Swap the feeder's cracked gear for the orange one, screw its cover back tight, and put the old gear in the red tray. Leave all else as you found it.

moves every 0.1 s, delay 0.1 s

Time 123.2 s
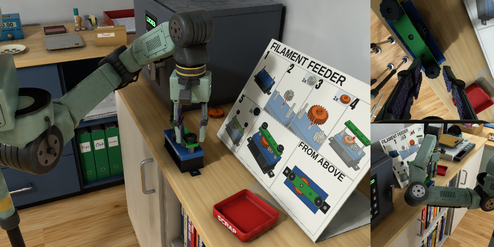C529 R504608432501600499599499484038e454591494

hold
R501500500500500500462
hold
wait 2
R500500500
hold
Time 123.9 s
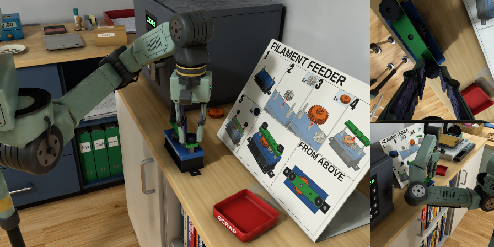C529 R504608432501600499599499484024e454591494

hold
hold
hold
hold
hold
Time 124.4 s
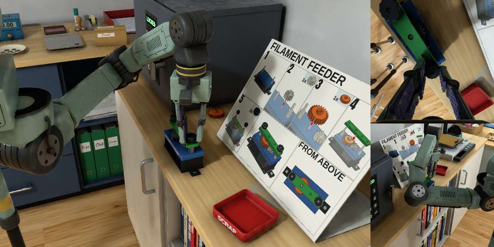C529 R504608432501600499599499484024e454591494

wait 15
R500500500500493500500
R500500500500477500500
R500500500500465500500
R500500500500461500500
R500500500500460500500
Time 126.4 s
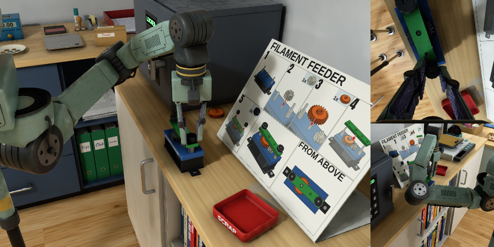C529 R504608432501600500599499513024e452587495

R500500500500461500500
R500500500500461500500
R500500500500461500500
R500500500500460500500
R500500500499460500500
